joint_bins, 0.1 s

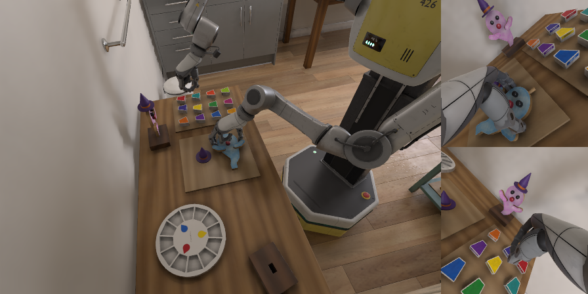R joints 96 81 -125 96 -111 24 -123, 619 -439 127, 0 0 -100, 100 -8 0, 0, tips 19 45 122, 20 56 124, 7 49 67, -12 47 60. L joints 51 2 -69 83 15 -74 62, 596 -197 23, 1 0 -100, -91 41 -1, 82, tips 11 -2 134, 26 -101 135, 7 -100 135, -11 -44 71. Torso joints 744. Camera 886 307 689, -29 -57 -77, -85 52 -7

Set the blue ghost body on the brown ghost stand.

128 128 128 128 128 128 128 0 128 128 128 128 128 128 128 128 128 128 128 128 128 128 128 128 128 128 128 148 128 125 128 128 131 128 128 131 128 128 128 128 128
